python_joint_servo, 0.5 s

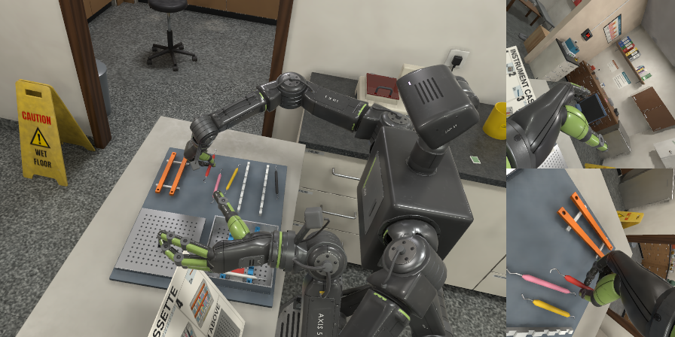R joints 94 24 -106 69 72 -87 45, 574 -231 947, -43 -38 -82, 90 -20 -38, 0, tips 18 25 125, 21 43 117, 6 35 72, -9 33 68, -19 34 62. L joints 45 50 5 137 36 -87 127, 470 303 1334, 83 -56 3, -56 -82 10, 96, tips 15 12 123, 21 -106 124, 4 -106 125, -13 -107 122, -28 -104 102. Torso joints 442. Base. Camera 355 696 1839, 5 -72 -69, -98 -15 9
right.servo_j([1.632, 0.427, -1.845, 1.201, 1.255, -1.520, 0.785])
right.gripper.move(0.000)
right.move_thumb(0.018, 0.025, 0.125)
right.move_index(0.021, 0.043, 0.117)
right.move_middle(0.006, 0.035, 0.072)
right.move_ring(-0.009, 0.033, 0.068)
right.move_little(-0.019, 0.034, 0.062)
left.servo_j([0.785, 0.874, 0.095, 2.392, 0.630, -1.511, 2.222])
left.gripper.move(0.096)
left.move_thumb(0.015, 0.012, 0.123)
left.move_index(0.021, -0.106, 0.124)
left.move_middle(0.004, -0.106, 0.125)
left.move_ring(-0.013, -0.107, 0.122)
left.move_little(-0.028, -0.104, 0.102)
torso.move(0.442)
base.move(0.000, 0.000, 0.000)

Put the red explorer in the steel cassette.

right.servo_j([1.703, 0.429, -1.851, 1.625, 1.129, -1.460, 0.878])
right.move_thumb(0.019, 0.030, 0.124)
right.move_index(0.020, 0.040, 0.114)
right.move_ring(-0.009, 0.034, 0.066)
left.servo_j([0.788, 0.874, 0.092, 2.390, 0.630, -1.512, 2.223])
